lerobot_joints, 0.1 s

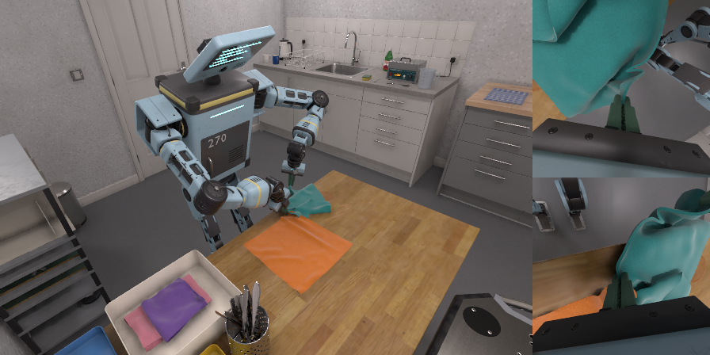R joints 73 6 -104 89 62 -50 -93, 314 120 772, -6 42 -91, -3 91 42, 3. L joints 80 64 -113 131 59 -68 15, 225 275 808, -14 0 -99, -86 -50 12, 3. Torso joints 493. Base. Camera 1026 -685 1651, -60 59 -54, 72 69 -4
{"right_j1.pos": 73.0, "right_j2.pos": 6.1, "right_j3.pos": -104.2, "right_j4.pos": 89.3, "right_j5.pos": 62.3, "right_j6.pos": -49.8, "right_j7.pos": -93.0, "right_grip.pos": 3, "left_j1.pos": 79.8, "left_j2.pos": 64.0, "left_j3.pos": -113.1, "left_j4.pos": 131.3, "left_j5.pos": 58.6, "left_j6.pos": -67.8, "left_j7.pos": 15.0, "left_grip.pos": 2, "t1.pos": 492.8, "forward.pos": 0.0, "left.pos": 0.0, "turn_left.pos": 0.0}

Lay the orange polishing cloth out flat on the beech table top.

{"right_j1.pos": 72.3, "right_j2.pos": 8.5, "right_j3.pos": -104.3, "right_j4.pos": 89.4, "right_j5.pos": 64.8, "right_j6.pos": -44.1, "right_j7.pos": -101.6, "right_grip.pos": 2, "left_j1.pos": 79.8, "left_j2.pos": 64.0, "left_j3.pos": -113.1, "left_j4.pos": 131.3, "left_j5.pos": 58.5, "left_j6.pos": -67.9, "left_j7.pos": 15.2, "left_grip.pos": 0, "t1.pos": 492.8, "forward.pos": -0.1, "left.pos": -0.1, "turn_left.pos": 0.0}
